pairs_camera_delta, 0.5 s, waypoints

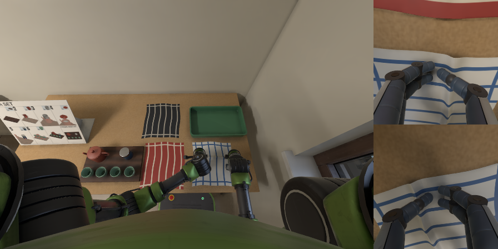R 255 234 875, 5 48 88, -20 86 -46, 7, tips 0 -13 144, 12 12 146, -12 10 145. L 68 227 880, 1 48 88, 4 -87 48, 4, tips 0 10 144, 12 -10 145, -12 -11 145. Base. Camera 1655, 0 -49 -87

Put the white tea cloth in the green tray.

R: position x=+0 y=-17 z=-18 rotation rx=-0.5 ry=-0.3 rz=+0.6 grip=+25 thumb thumb_x=+0 thumb_y=-11 thumb_z=+1 index index_x=+0 index_y=+9 index_z=+1 middle middle_x=+0 middle_y=+12 middle_z=+2 | L: position x=+0 y=-13 z=-20 rotation rx=-0.1 ry=-0.1 rz=+0.0 grip=+27 thumb thumb_x=+0 thumb_y=+13 thumb_z=+2 index index_x=+0 index_y=-12 index_z=+1 middle middle_x=+0 middle_y=-11 middle_z=+1 | base forward=+0 left=+0 turn_left=+0.0
